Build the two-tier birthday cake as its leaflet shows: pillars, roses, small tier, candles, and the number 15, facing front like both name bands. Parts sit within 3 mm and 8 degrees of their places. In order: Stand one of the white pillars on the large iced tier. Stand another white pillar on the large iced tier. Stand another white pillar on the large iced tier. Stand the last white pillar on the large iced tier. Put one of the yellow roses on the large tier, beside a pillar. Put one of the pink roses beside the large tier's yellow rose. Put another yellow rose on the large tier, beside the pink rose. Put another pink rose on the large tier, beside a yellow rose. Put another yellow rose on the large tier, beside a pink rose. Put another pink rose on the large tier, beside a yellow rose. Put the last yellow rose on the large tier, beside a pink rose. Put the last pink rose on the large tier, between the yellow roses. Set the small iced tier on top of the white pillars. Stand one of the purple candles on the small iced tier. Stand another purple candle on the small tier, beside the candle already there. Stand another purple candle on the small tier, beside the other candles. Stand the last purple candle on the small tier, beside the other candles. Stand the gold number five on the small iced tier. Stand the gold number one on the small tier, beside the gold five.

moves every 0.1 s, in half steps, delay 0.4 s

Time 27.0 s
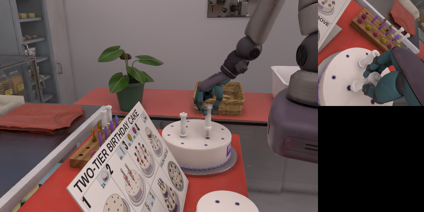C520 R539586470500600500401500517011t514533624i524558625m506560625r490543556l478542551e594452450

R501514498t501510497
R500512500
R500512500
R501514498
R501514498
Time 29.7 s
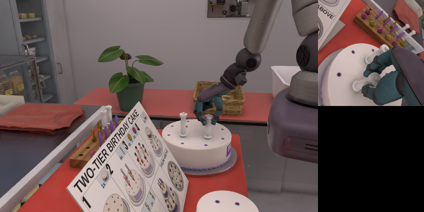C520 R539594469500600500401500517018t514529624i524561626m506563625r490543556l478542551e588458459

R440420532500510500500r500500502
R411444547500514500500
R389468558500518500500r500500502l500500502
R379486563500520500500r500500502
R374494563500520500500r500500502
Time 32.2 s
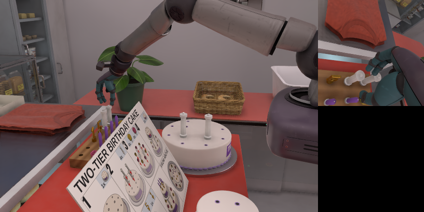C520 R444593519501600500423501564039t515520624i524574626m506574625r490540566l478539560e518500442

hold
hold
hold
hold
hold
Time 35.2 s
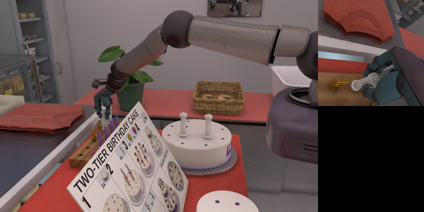C520 R440608521500600500424500566015t515530625i524559626m506562625r490540566l478539560e515517445

R503462499t501515496i498492498m499497498r500500497l501500497
R504428498i499493498
R509398497m500496498r500500497l501500497e504436476
R531380489500506500500t502512497i498492497m500495498r500500497l501500497
R555376482500510500500r500500497
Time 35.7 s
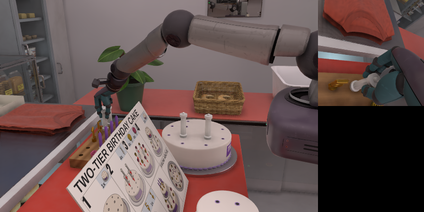C520 R440607521500600500425500566012t515531624i524557626m506559625r490540565l479539559e515516445

R583384473500516500500
R601398467500518500500t502514496i498492497r500501497l500500498
R619426461500522500500t502515496i498491497m500494498l500500498
R630454459498524499500t503516495m500494497
R638478455498524499500r499501498l500501498
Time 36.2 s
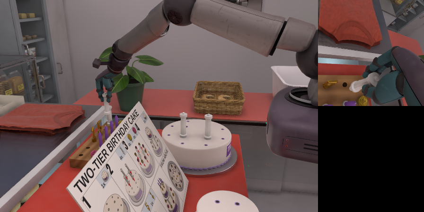C520 R445587520500600501427500568011t515531624i524557626m506559625r490540560l479539555e516502440

R642492455498526499500e549422456
R642498455498526499500i498490496r500501499e550428461
R642500455498526499500e554434466
R642500455500526500500r500502499l500501499e558436474
R644502454501526498500e562440479
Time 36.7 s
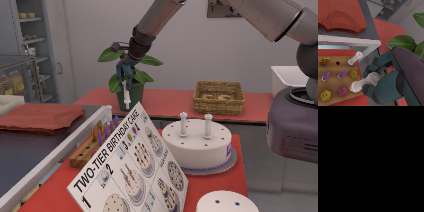C520 R468575512499600500438499578011t515532624i524557626m506559625r490541557l479540552e525478428

R644506454499526497500e567444487
R641512454499524497500e572448504
R636534458498524499500e581456541
R625554460498522499500
R596556470498518499500
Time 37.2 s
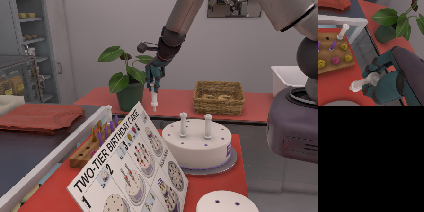C520 R496575503499600501453499588011t515532624i525557626m506559625r490543556l478541551e537463423

R565544478500512500500
R534526489
R517512492500502500500
hold
R504500498
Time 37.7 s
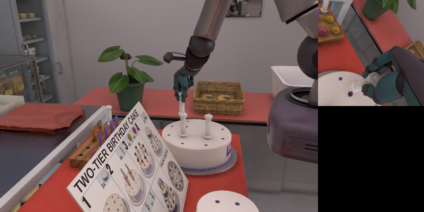C520 R520583495500600500467500594011t515532624i525556626m506559625r490543556l478541551e552455431

hold
hold
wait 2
R502504501
R499508504
R501512506
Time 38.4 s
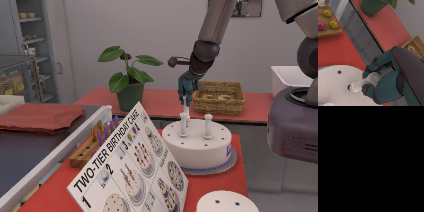C520 R523585494500600500468500595011t515532624i525556626m506559625r490543556l478541551e555455435

R501512506
R502512501
R502512501
R503512499
R503514499
R501514498
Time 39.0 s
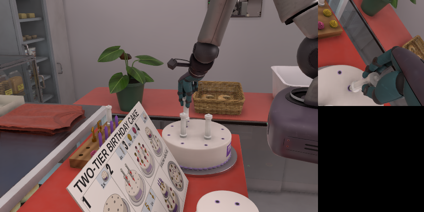C520 R523587495500600500468500595011t515532624i525556626m506559625r490543556l478541551e555456437

R501514498
R502514501
R502512501
R503512499
R501514498
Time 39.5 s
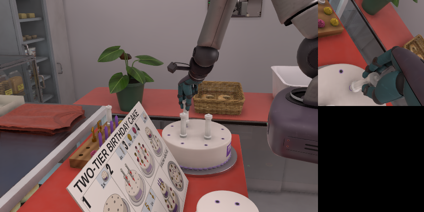C520 R522590495500600500468500595011t515532624i525556626m506559625r490543556l478541551e554457440

R503514499
R503514499
R503510499
hold
hold
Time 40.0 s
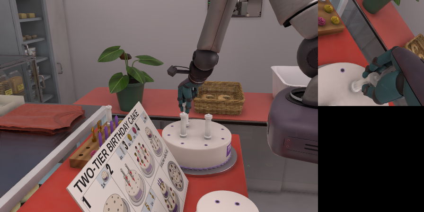C520 R522593495500600500468500595011t515532624i525556626m506559625r490543556l478541551e553459443

hold
R502500501t502509498i498495499m500496499
R502498501t500501500i500499500m500499500
R503496499t500498500i500502500m500502500
R503492499t500496500i500504500m500504500
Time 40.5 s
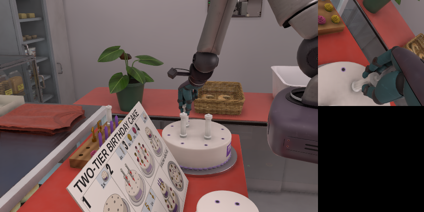C520 R522594495500600500468500595011t515532624i525557626m506559625r490543556l478541551e553460445

R501478498t500492500i502515500m500510500r500499502l500499501
R500460500t500487500i499517499m500514500r500498504l500498505
R493440503t500493500i499512499m500510500r500499503l500499504
R481430511500498500500i498504499r500499506
R450442525500492500500l501500504
R420464538500488500500r500499505l501499504
R396484551500484500500r500500502l501499504
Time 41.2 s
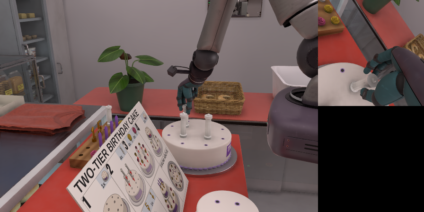C520 R522592495500600500468500595032t515523625i526570626m506569625r490542558l478540552e553459442

R383492557500482500500r500500502l500500502
R378496561502482501500l500500501
R378496561502482501500
R378496561502482501500e418578496
R378498561500482500500
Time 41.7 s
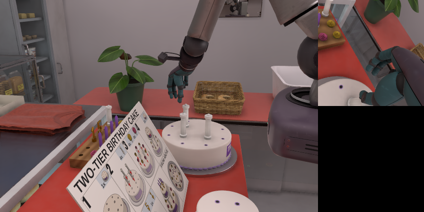C520 R514583499500600500464500593039t515520625i524574625m506574625r490540565l479539558e546458430

R376498560500482500500
R376500560502482501500
R376504560502482501500
R381510560502482501500
R382530558501482503500
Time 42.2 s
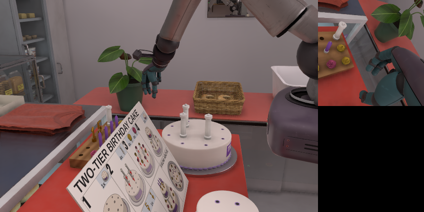C520 R487582513500600500452500588039t515520625i524574625m506574625r490540566l479539560e529473428

R388548557501482503500
R394566555501484503500
R405570550500486500500
R431558536499490502500
R457540522501492503500
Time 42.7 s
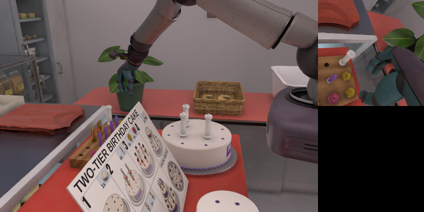C520 R462584525501600500441500581039t515520625i524574625m506574625r490540566l479539560e519492435

R481520511501496503500
hold
hold
hold
hold
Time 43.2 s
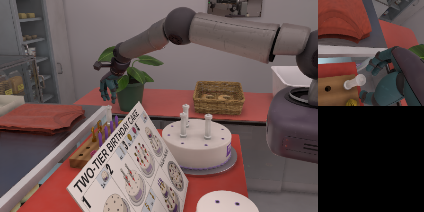C520 R444596534501600499434501575039t515520625i524574625m506574625r490540566l479539560e517516449

R503518499
R503538499
R504554498
R503556499
R501546498
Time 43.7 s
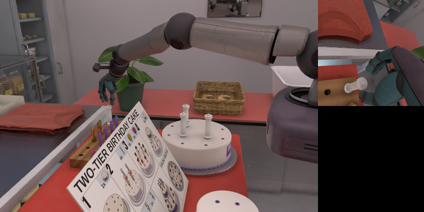C520 R443597535500600500434500575039t515520625i524574625m506574625r490540566l479539560e517518450

R501534498
R502520497
hold
hold
Rt500506500i500496500m500495500
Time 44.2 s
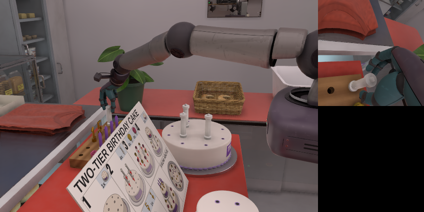C520 R443606535500600500434500575039t515520625i524574625m506574625r490540566l479539560e517524452

R503498499
Rt500506500i500496500m500495500
Rt500505500i500496500m500495500
Rt500505500i500496500m500495500
Rt500505500i500496500m500495500
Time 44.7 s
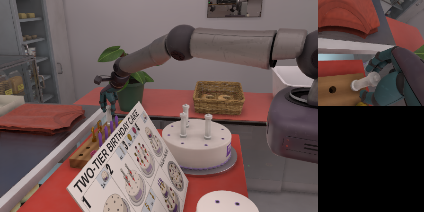C520 R443609534500600500434500575034t515523625i524572625m506571625r490540566l479539560e517526452

Rt500505500i500496500m500495500
Rt500505500i500496500m500495500
Rt500505500i500496500m500495500
Rt500500499i500496500m500500499
R503496499i500495500m500500499
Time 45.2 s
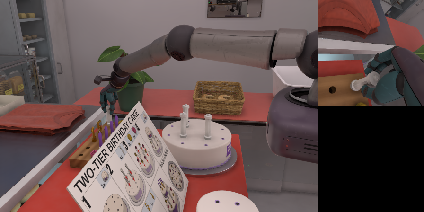C520 R443608535500600500434500575019t515531625i524566625m506563625r490540566l479539560e517526452

R503482499t500507498i500499500m500497499e497498493
R503462499t501513497i499498499m500494499r500500498l500500498
R504428498r500500497l501500497
R509398494502502501500t501511497i499496498m500494498
R530378487t501511497i499494498m499493497r500500497l501501497
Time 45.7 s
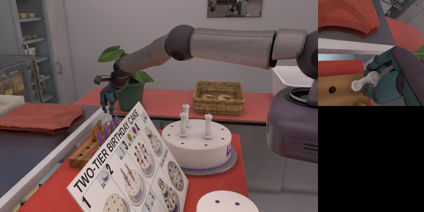C520 R443608535500600500434500575015t515531624i524560626m506561625r490540566l479539560e517526452

R554374476500506500500r500500497
R578380465500508500500l500500498
R593388458498508499500t501513496i499494498m500493497r500500497l500500498
R602392455498508499500t501515496i499493498l500500498e535368432
R606396453498510499500t501515495m500492497r500501497l500501498
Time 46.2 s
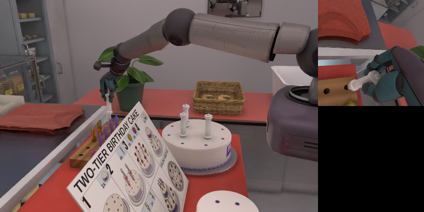C520 R445592534500600501434499575012t516534624i524562625m506560626r490540562l479540556e516515448

R611402452498510499500l500501498
R618412449498510499500
R625440446498512499500m500492496r499501499l500501499
R630466445498512499500
R634486443499512497500e565422452
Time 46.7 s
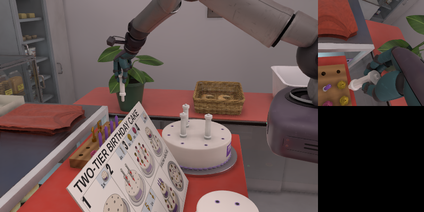C520 R461572527499600500438499579011t516535625i524562625m506559625r490541558l479540553e521487435

R637496442499512497500t500514495r500501499e568428459
R637500442499512497500e573432462
R637500442500514500500e579436468
R637500442500514500500
R637502442498514499500
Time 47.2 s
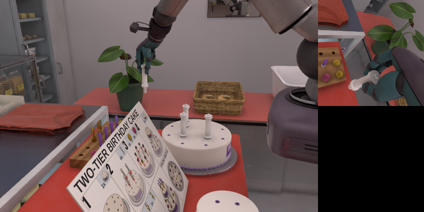C520 R487560515499600500445499584011t516535624i524562625m506559625r490542557l478541551e534466424

R637506442498512499500
R631514443498512499500
R609522452498510499500
R584528464498508499500
R564532473
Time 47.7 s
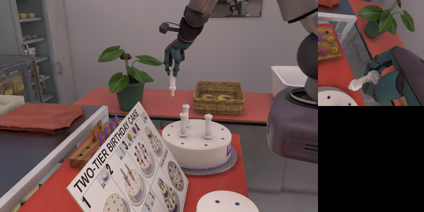C520 R514560503499600500454499589011t516535624i524562625m506559625r490543556l478541551e551453417

R553532478501504498500
R552534479501504498500
R548538482501504498500
R544544481500504500500
R540548483499504502500e535510559
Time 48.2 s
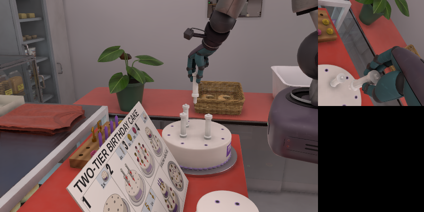C520 R533565495500600500459500591011t516535624i524562625m506559625r490543556l478541551e568446419

R533556486e522516568
R522568488e507528584
R510572492e500536591
R503558495
R501538498
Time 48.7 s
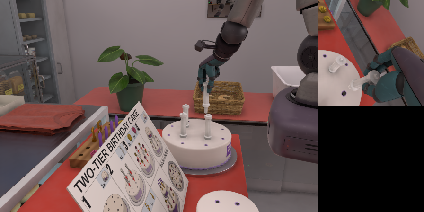C520 R541573492500600500461500592011t516535624i524562625m506559625r490543556l478541551e579445430

hold
hold
hold
hold
hold
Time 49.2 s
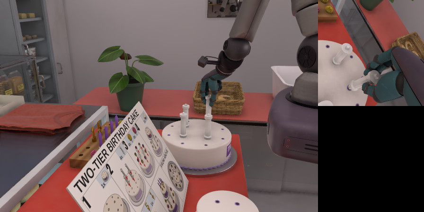C520 R544585490500600500462500592011t516535624i524562625m506559625r490543556l478541551e580451445

hold
hold
R501500498t500513496i498492497m500491496
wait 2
R501500498503502499500
R503504499507502497500
R504508498509500497500
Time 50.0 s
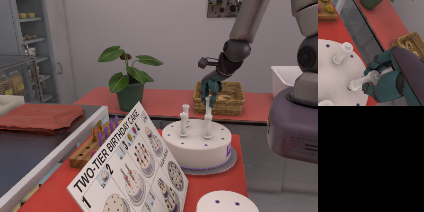C520 R544586490500600500462500592011t516534624i524561625m507559625r490543556l478541551e580451446

R504512498
R504514498
R503514499503500499500
R503514499
R501514498
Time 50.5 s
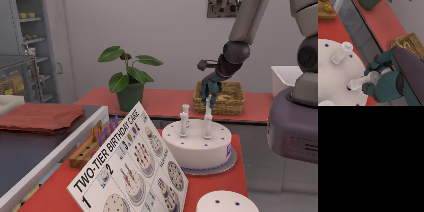C520 R544586490501600502462498593011t516534625i524561625m507559625r490543556l478541551e578452447

R501512498
R501514498
R503512499
R503514499
R501514498
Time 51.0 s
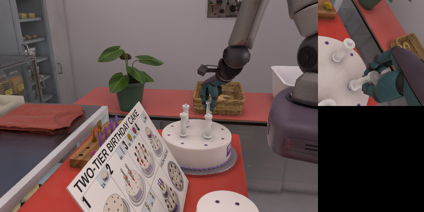C520 R544589490501600504462496592011t516534625i524561625m507559625r490543556l478541551e577454450

R501514498
R501512498
R501512498i499494499
R501512498
hold
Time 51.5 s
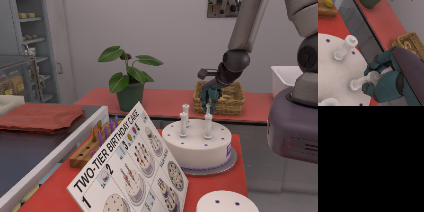C520 R544593490502600504462496592011t516534625i524561625m507559625r490543556l478541551e576456453

hold
hold
R503500499t500512497m499492496
R503496499t500505499i499498499m500497499
Rt500499500i500501500m500501500
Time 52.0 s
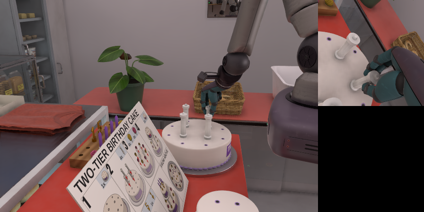C520 R544595490501600505462496592011t516534625i524561625m507559625r490543556l478541551e575458456

R503492499t500497500i500503500m500503500
R501480498t500496500i500505500m500505500
R500464500t500486499i500514500m500514500r500500503l500499501
R493436503t500488499i500510500m500512500r500499504l501498505
R482414509500498500500t500492500i500505500r500497504
R452414521499492502500r500498505l500499503
R423430533499488502500r500499505l500500502
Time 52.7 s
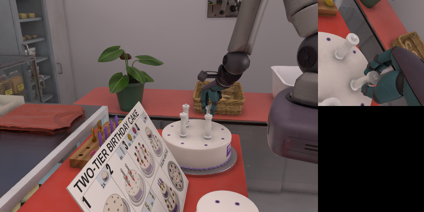C520 R544593490501600505462496592018t515531625i524564625m507562625r490543556l478541551e576457455

R398456545497484501500t500501500r500501503l500500502
R385476553497484501500r500500502
R379490556497482501500r500500502l500500502
R378496558499482502500
R379498556499482502500
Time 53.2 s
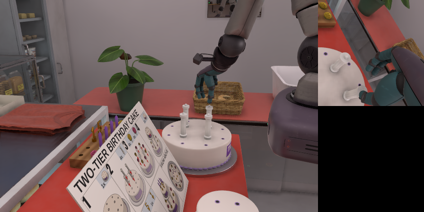C520 R538580493501600504459496591040t515519625i524574626m507574625r490540563l478539556e576449440

R379498556499482502500l501500501
R379496556499482502500
R379498556500482500500
R379508556500482500500e406568507
R380522555500482500500e411578518
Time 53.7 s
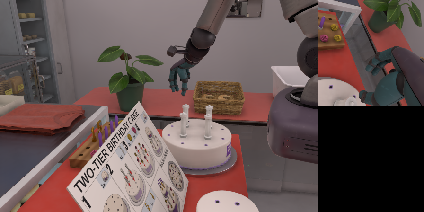C520 R515577504501600502449498586039t515520625i524574626m507574625r490540566l478539559e560454439

R384544552499482502500e419590535
R389562551499484502500e427600545
R395574550499484502500e435610551
R397580550499486502500e441618549
R399582548501486503500e445628547
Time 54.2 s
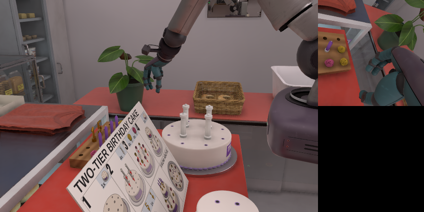C520 R490578516501600501439500579039t515520625i524574626m507574625r490540566l479539560e541466440

R402580546501486503500
R422566537501488503500
R446546527499492502500
R471526514
hold
